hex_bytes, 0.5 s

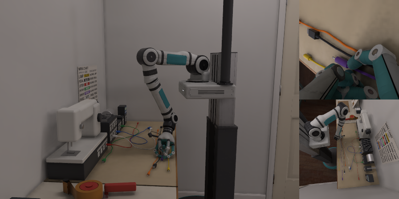R 69 553 1414, -23 74 -63, 76 54 36, 26, tips 0 25 112, 10 -4 134, -17 -18 82, -8 10 134, -27 -8 147. Base. Camera 561, 0 15 99, 100 0 0

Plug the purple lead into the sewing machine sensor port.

81181E825800800800E028008008007B18327AD8008008008447BD7AA800800800800800800
